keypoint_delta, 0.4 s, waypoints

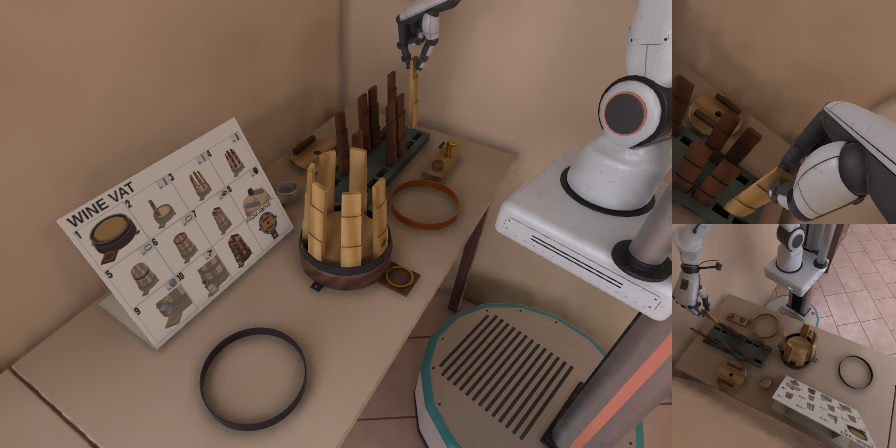R 208 498 1167, 3 100 -1, -86 3 51, 0, tips 21 53 176, 23 79 178, 9 64 89, -15 61 79, -31 60 72. Camera 1533, 0 68 73, 100 0 0

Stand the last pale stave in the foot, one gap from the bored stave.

R538496447509499501498500500t501516495i502485495m500500500r500501500l501499501
